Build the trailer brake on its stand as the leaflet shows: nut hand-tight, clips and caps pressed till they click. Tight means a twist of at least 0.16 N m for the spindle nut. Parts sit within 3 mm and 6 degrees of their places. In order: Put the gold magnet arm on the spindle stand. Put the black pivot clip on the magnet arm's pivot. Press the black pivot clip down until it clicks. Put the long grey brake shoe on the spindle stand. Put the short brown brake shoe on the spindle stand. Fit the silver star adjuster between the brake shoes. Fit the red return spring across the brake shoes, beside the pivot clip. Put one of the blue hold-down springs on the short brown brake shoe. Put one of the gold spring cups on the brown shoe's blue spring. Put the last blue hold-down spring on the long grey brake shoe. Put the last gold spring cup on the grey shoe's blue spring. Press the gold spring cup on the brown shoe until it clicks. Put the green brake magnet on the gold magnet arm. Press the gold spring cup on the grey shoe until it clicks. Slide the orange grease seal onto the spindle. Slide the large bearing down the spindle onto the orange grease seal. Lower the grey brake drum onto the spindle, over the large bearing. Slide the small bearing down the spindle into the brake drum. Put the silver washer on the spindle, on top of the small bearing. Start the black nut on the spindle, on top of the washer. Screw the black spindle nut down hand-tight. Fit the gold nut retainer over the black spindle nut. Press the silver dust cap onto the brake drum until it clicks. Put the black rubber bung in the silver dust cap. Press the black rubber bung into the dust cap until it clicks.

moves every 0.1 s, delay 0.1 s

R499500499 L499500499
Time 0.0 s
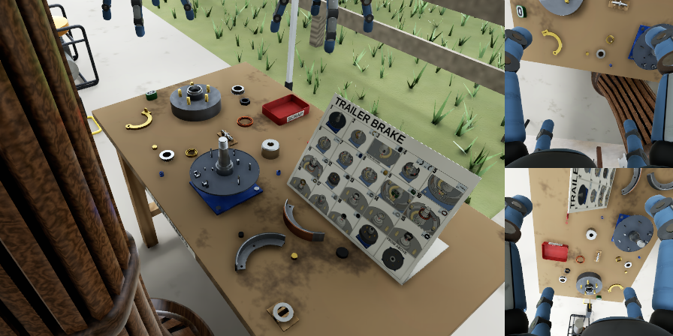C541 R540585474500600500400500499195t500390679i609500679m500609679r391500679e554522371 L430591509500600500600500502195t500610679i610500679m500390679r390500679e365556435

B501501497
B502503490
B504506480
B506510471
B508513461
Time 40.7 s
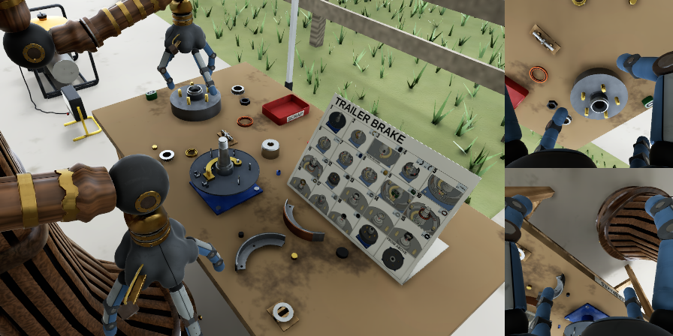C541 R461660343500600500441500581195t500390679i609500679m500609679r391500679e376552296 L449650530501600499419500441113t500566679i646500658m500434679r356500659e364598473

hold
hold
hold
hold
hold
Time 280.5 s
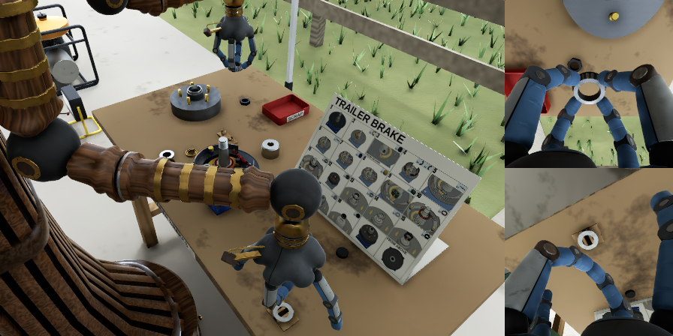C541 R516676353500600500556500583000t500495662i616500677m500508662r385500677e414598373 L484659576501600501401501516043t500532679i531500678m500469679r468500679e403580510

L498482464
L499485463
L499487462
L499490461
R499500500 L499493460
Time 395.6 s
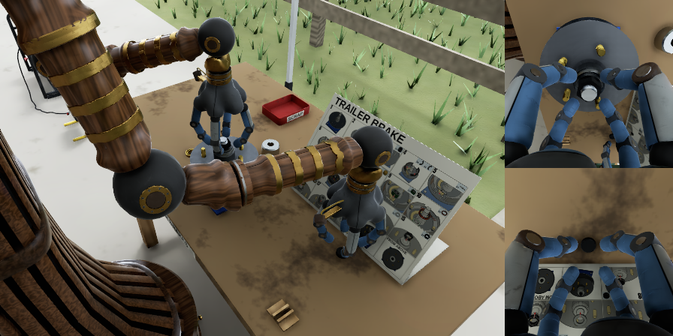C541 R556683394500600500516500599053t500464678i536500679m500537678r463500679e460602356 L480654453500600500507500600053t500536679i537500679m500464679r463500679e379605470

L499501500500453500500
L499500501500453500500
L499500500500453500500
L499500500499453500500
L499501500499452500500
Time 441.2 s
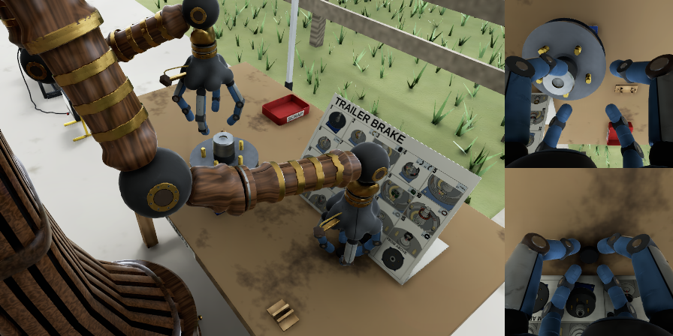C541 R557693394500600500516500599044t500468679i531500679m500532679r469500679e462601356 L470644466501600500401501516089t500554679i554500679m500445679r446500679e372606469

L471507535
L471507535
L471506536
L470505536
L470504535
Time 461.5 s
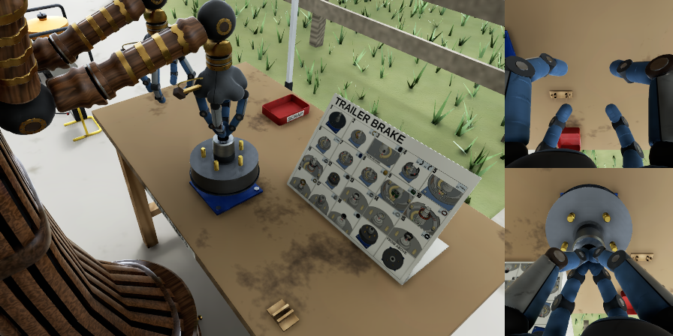C541 R481646453500600500516500599000t500490679i509500680m500510680r491500680e392597403 L434650513500600500401500516089t500554679i554500679m500445679r446500679e347607462

hold
hold
R499497499t500524483i464500472m500464472r536500472
R500491499t500500496i488500488m500489490r512500488
R502486496t500472501i526500499m500525499r474500499
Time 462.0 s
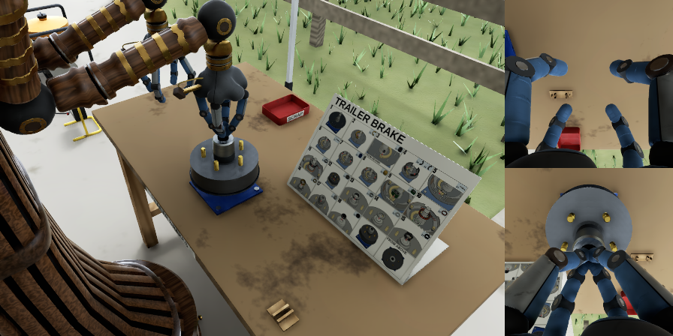C541 R480645453500600500516500599000t500490679i509500680m500510680r491500680e392596403 L434650513500600500401500516089t500554679i554500679m500445679r446500679e347607462

R505484491t500453501i550500500m500550502r451501500e499496510
R510485484t500461502i547501503m500542503e493490521
R514488478t500477498i531500500m500531499r469500500e493488526
R519494471t500492498e497489525
R522499467t500496499m500507499e502491523
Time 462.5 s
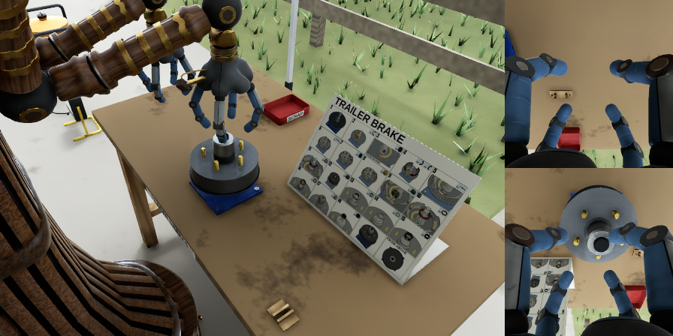C541 R485637447499600501516499599089t500445680i555500680m500553680r445500680e391593410 L434650513500600500401500516089t500554679i554500679m500445679r446500679e347607462

R524501464t500498500r498500500e510499511
R524501463
R524502463e521511492
R524502463
R524502463e524511490
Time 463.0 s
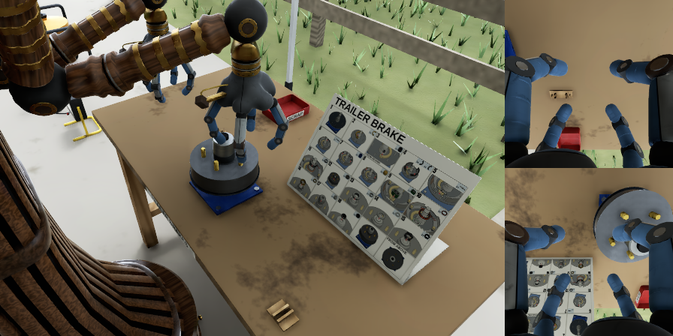C541 R497637428500600500516500599100t500440679i559500679m500560679r441500679e398594414 L434650513500600500401500516089t500554679i554500679m500445679r446500679e347607462

R525502463
R525502463e526511487
R523502464
R520501469
R516501475e518506488
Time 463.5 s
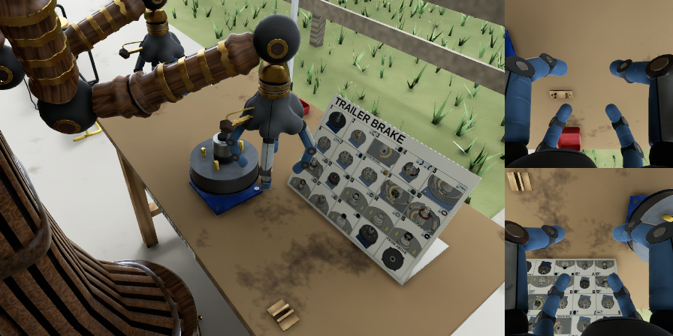C541 R511637407499600500516500599100t500440679i559500679m500560679r441500679e412600407 L434650513500600500401500516089t500554679i554500679m500445679r446500679e347607462

R510501482
R506500488e506501500
R502500494
R500501498
hold
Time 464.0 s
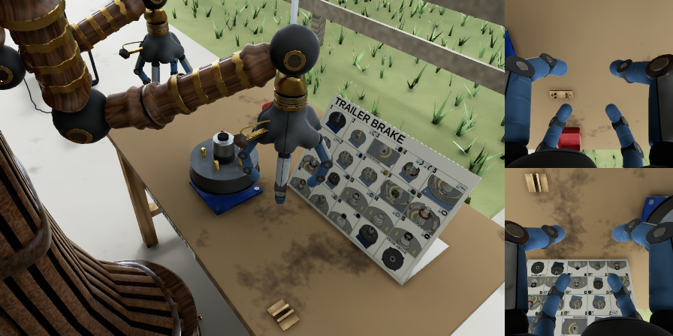C541 R516637399499600500516500599100t500440679i559500679m500560679r441500679e419602403 L434650513500600500401500516089t500554679i554500679m500445679r446500679e347607462

hold
hold
hold
hold
hold
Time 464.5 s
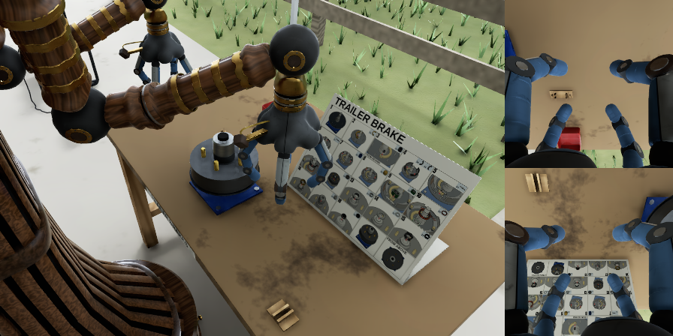C541 R516637399500600500516500599100t500440679i559500679m500560679r441500679e418602403 L434650513500600500401500516089t500554679i554500679m500445679r446500679e347607462

hold
hold
hold
hold
hold
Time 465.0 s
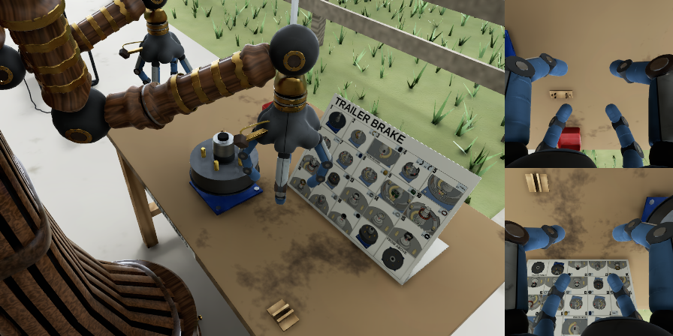C541 R516637399500600500516500599100t500440679i559500679m500560679r441500679e418602403 L434650513500600500401500516089t500554679i554500679m500445679r446500679e347607462

done
